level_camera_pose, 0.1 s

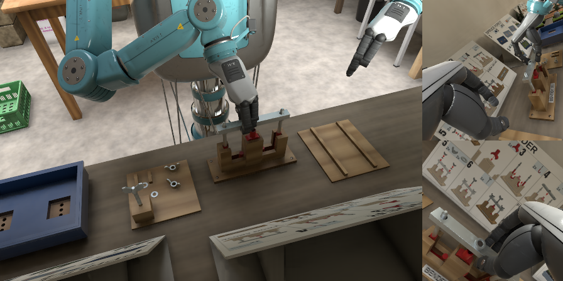R 48 421 453, 11 99 0, 30 -3 -95, 16, tips 14 30 125, 19 61 126, 3 61 125. L 277 358 535, -36 93 -10, 51 28 81, 11, tips 15 -29 124, 15 -65 125, 6 -44 74. Base. Camera 565, -4 72 69, 100 6 0
R512605363511599500530497405016t500500500i500500500m500500500 L569589384464593490551528581011t500500500i500500500m500500500 B500500500

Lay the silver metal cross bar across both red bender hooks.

R512605363511599501530497405022t500496500i499505500m500505500 L569589384464593490551529581011
